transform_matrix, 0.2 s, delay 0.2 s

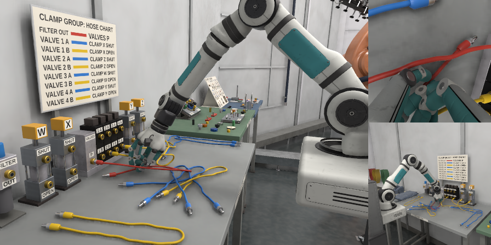R 690 26 23, 39 26 -88, 77 -62 15, 14, tips 0 -9 146, -20 7 93, 16 21 146, -1 9 145, 12 4 124. Base. Camera 159 806 393, 40 -89 -22, -91 -41 1
matrix: 0.512 0.768 0.386 0.690 0.736 -0.623 0.264 0.026 0.443 0.149 -0.884 0.023; gripper: 0.014; thumb: 0.000 -0.009 0.146; index: -0.020 0.007 0.093; middle: 0.016 0.021 0.146; ring: -0.001 0.009 0.145; little: 0.012 0.004 0.124
base: 0.000 0.000 0.000

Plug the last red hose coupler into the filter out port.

matrix: 0.570 0.715 0.405 0.674 0.693 -0.683 0.231 0.010 0.442 0.150 -0.885 0.025; gripper: 0.000; thumb: 0.000 -0.003 0.142; index: -0.020 0.007 0.094; ring: -0.003 0.003 0.144; little: 0.013 0.004 0.124
